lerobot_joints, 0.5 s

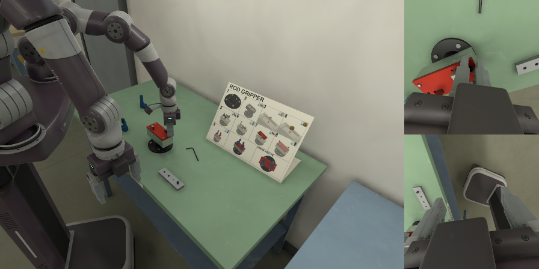R joints 31 13 20 124 0 23 26, 308 -339 1086, 0 0 -100, -84 -54 0, 94. L joints -12 52 32 68 0 27 6, 493 96 905, 0 0 -100, -11 -99 0, 13. Torso joints 855. Base. Camera 401 -806 1602, 20 76 -62, 97 -23 3
{"right_j1.pos": 31.3, "right_j2.pos": 13.2, "right_j3.pos": 20.1, "right_j4.pos": 124.1, "right_j5.pos": 0.1, "right_j6.pos": 22.7, "right_j7.pos": 25.8, "right_grip.pos": 100, "left_j1.pos": -12.0, "left_j2.pos": 52.5, "left_j3.pos": 32.3, "left_j4.pos": 68.0, "left_j5.pos": 0.1, "left_j6.pos": 27.1, "left_j7.pos": 5.9, "left_grip.pos": 13, "t1.pos": 855.0, "forward.pos": 0.0, "left.pos": 0.0, "turn_left.pos": 0.0}

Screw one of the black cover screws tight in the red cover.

{"right_j1.pos": 31.3, "right_j2.pos": 13.2, "right_j3.pos": 20.1, "right_j4.pos": 124.1, "right_j5.pos": 0.1, "right_j6.pos": 22.7, "right_j7.pos": 25.8, "right_grip.pos": 100, "left_j1.pos": -12.1, "left_j2.pos": 52.6, "left_j3.pos": 32.1, "left_j4.pos": 67.9, "left_j5.pos": -0.2, "left_j6.pos": 27.5, "left_j7.pos": 11.3, "left_grip.pos": 0, "t1.pos": 855.0, "forward.pos": 0.0, "left.pos": 0.0, "turn_left.pos": 0.0}
